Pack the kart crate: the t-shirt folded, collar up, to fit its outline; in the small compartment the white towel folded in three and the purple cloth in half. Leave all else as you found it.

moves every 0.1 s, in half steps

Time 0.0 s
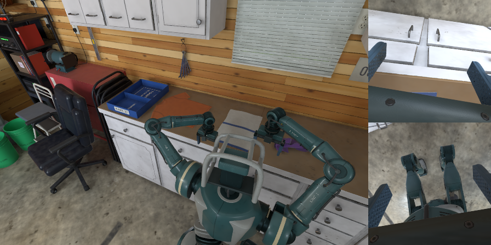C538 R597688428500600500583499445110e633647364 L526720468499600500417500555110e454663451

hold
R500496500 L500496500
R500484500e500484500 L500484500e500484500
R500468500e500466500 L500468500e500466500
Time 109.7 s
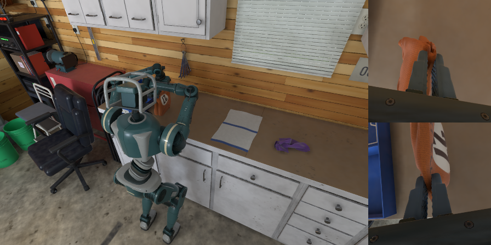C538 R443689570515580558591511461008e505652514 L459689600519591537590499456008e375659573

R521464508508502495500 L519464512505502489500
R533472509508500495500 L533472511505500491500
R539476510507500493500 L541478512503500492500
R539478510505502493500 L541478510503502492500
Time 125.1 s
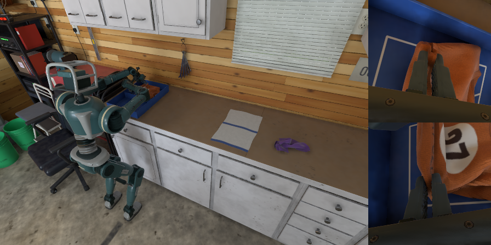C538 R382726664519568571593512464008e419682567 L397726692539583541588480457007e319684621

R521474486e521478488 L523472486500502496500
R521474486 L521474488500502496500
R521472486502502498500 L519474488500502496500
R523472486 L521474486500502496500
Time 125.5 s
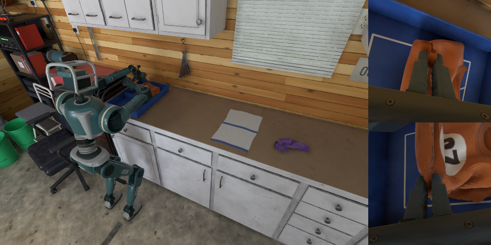C538 R386720660520567571593511464008e424678564 L402720689542582540587477456007e321682620

R521472486 L523472486500502496500
R521474486502502498500 L521474488500502496500
R521472486 L521474488500502496500
R521472486 L521472488502502496500
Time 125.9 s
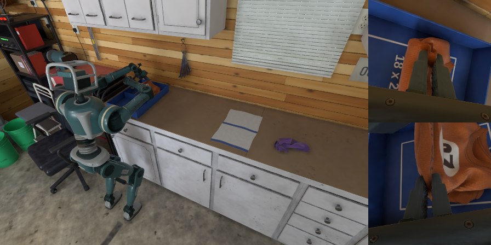C538 R391714658522566572592510463008e428676561 L406714686545581539585475454007e324679618

R521472486502500498500 L523472486502502496500
R520472484 L522472484
R520470482504500498500 L522472484502502496500
R522470482504500498500e520480480 L520470482502502496500
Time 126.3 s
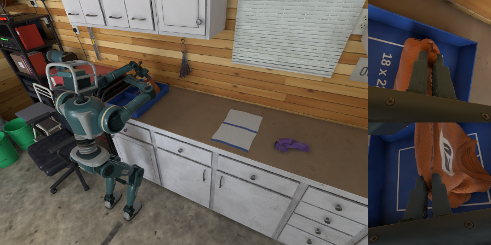C538 R396708654523564573592510463008e432673557 L411708683547579539584473453007e326676616

R522470482504500498500 L520470482502502496500
R520470482504500498500 L522470482
R520470480504502498500 L522470482502502496500
R522470480504502498500 L522470482
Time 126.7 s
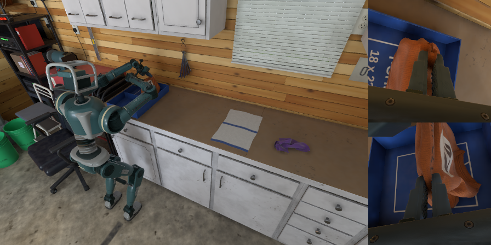C538 R400701650524562575592509463008e437669553 L416701679550578539583472451007e329673614

R520468482506500497500 L520470484502502496500
R522470482 L522470482502502496500
R520472482504500498500 L522472482
R520476482504500498500 L522478484502500496500
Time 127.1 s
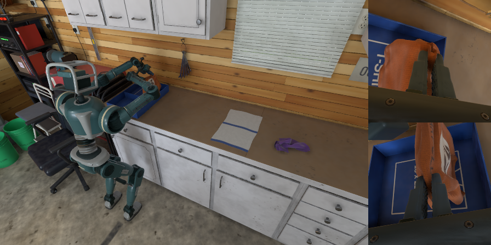C538 R405695646525559577592509463008e441667548 L420695675552576539581470450007e332670610

R522480482504500498500e516486476 L522482484504502496500
R522484484 L521484486506502495500
R520484484502500498500 L522484484
R520484482504500498500 L523486486504500498500
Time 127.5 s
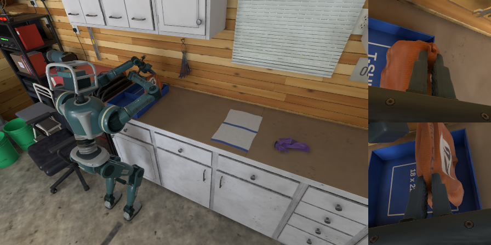C538 R410691643526557578593508463008e444665543 L425691671554574540580469449007e335669608

R520486482 L522488484504500496500
R517502488 L517502490
R509520493 L512520497e500504500
R510530495 L512530497
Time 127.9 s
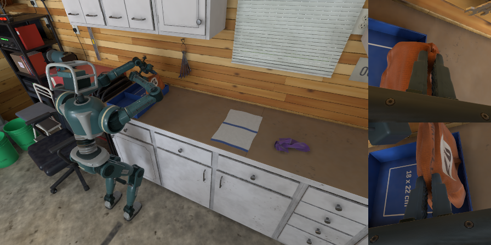C538 R413692640526556579593508463008e447667540 L429692668555572541580469448007e336669606

R510530495 L508530497
R502532498 L502534500
R494536503498500500500 L494538505498500500500
R488538505496500502500 L491540507
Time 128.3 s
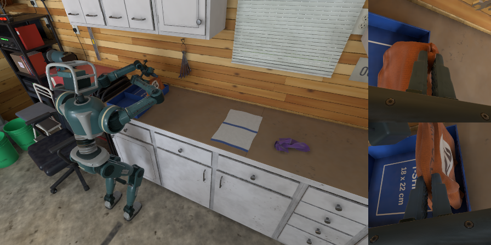C538 R414699640526557578593508463008e448670540 L429699668555573541580469448007e334672609

R486538505496500502500 L487538507498500502500
R481528508496500502500e488502517 L483530510498500502500
R475520513494500503500 L477520512496500502500
R471514515 L474516517496498504500
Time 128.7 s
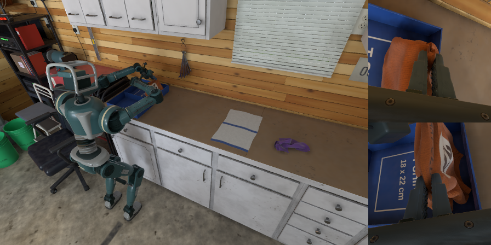C538 R410705642525560576592509463008e445672544 L425705670554574540580469449007e330675613

R471514515496500502500 L475514515
R473514513496500502500 L475514515498498502500
R473514515496500502500 L474514517496498502500
R471514515496498502500 L474516517496498504500
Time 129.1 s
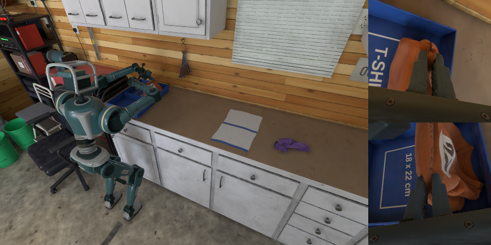C538 R404709645524562574592509462008e441673549 L420708674551577539582470451007e326677616

R471514515496498500500 L475516515496500504500
R473516515496500500500 L476518517496500504500
R474520517496500502500 L476520519
R474520519 L478520518498498502500
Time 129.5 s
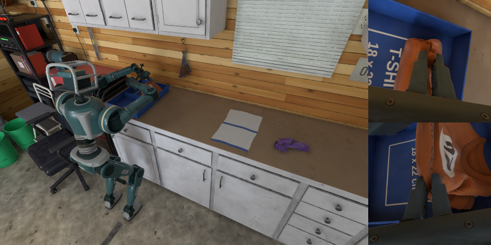C538 R398712649523565573592509463008e437675554 L414712677549579537583471452007e323678618

R474518519498500502500 L476520519498498502500
R474520517496500500500e476504521 L476520519498498504500
R474520517496500500500e474502521 L476520519498498504500
R474520519498500502500e474508521 L478520518498498502500
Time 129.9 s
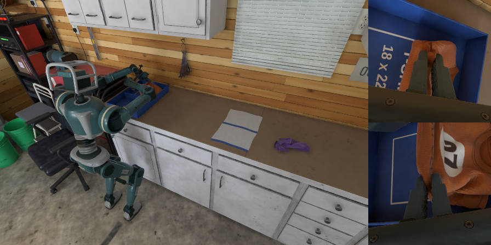C538 R393717653522567571592509462008e431676559 L409716681546581537584473453007e321680619

R474520519498500502500e476512519 L476522519498498502500
R474518519498498502500e478510516 L478522518498498504500
R476520517498498502500e479510514 L478522516499498506500
R478522516498498502500 L480522516501496506500
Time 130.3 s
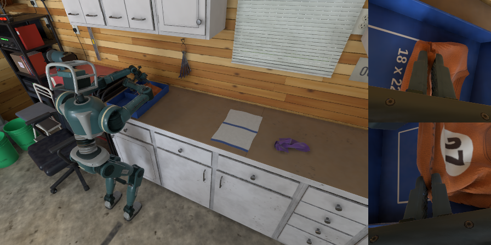C538 R387721657521568570592510463008e426679563 L404721685543583536586475455007e320682620

R478520516 L478522518500496504500
R476520517500498502500 L478522518500496504500
R476522517498498504500 L478522518501496506500
R476522517 L478522518501496506500
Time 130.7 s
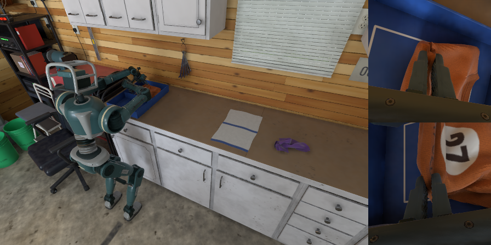C538 R382726661519569570592512464008e421682566 L399726689539584538588479457007e319683621

R478520516500498502500 L480520516500498504500
R487512509 L487512509
L496504502
hold
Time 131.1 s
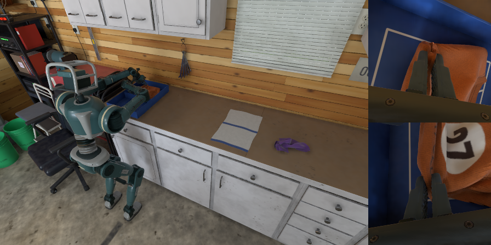C538 R379729663517570570593512464008e418684568 L396729691537585538589480458007e319685621

hold
R498500500
hold
R496502502498500500500 L498502502500498502500
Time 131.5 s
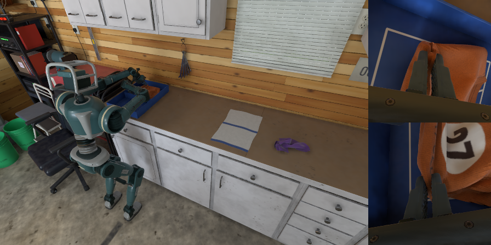C538 R379729663518570570593512464008e417684568 L396729691537585538589480458007e319685621

R490508505498500502500 L491508509500498504500
R485512508498498502500 L483514512503498506500
R483514510496498502500 L479516514503496506500
R483514512 L481514514502496504500
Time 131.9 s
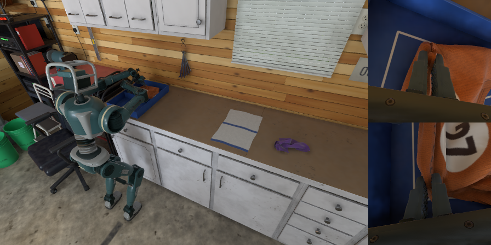C538 R376731665516572568593513465008e414685569 L393731693533586540590484460007e319685621

R481514512498500502500 L483514514502496504500
R483514512498500502500 L481516512501496506500
R483514510498498502500 L481516512501496506500
R487512507498498502500 L485514512503496506500
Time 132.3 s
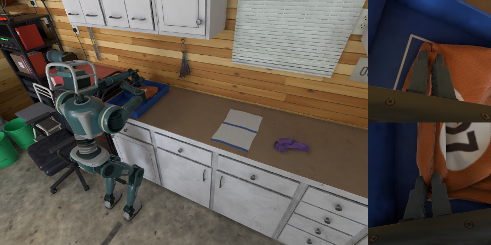C538 R373734667515573567593514465008e410688571 L389734696528587541592488462007e319686621

R490506505 L491508507
hold
L498500500500500500500
hold
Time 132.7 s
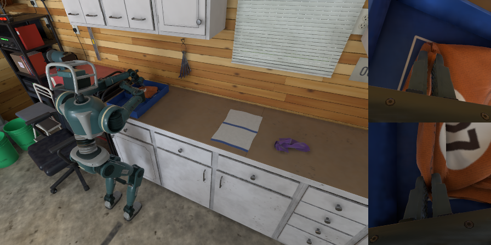C538 R372735668514573567593514465008e408688571 L388735696527587542592489462007e319687621

hold
L500500502500500500510
R498500500500500500510
L498500502
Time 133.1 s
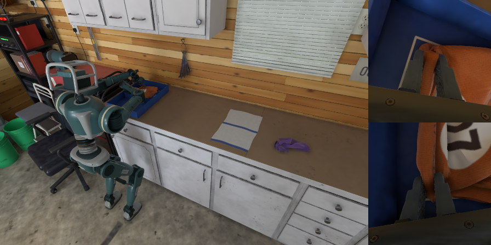C538 R371735668514573567593514465018e408688571 L388735696527587542592489462017e319687621

R496498502500500500513 L496498502500500500509
hold
R496498500 L498498500
R496494500e498490500 L494494501
